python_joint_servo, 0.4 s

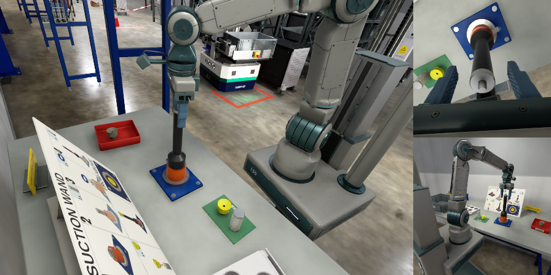R joints -17 8 -39 106 5 68 168, 458 -133 251, 0 0 -100, -20 -98 0, 66. Torso joints 445. Base. Camera 674 352 569, -44 -68 -59, -87 47 11
arm.servo_j([-0.300, 0.138, -0.683, 1.842, 0.090, 1.189, 2.934])
arm.gripper.move(0.066)
torso.move(0.445)
base.move(0.000, 0.000, 0.000)

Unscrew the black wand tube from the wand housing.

arm.servo_j([-0.298, 0.142, -0.682, 1.853, 0.093, 1.174, 2.931])
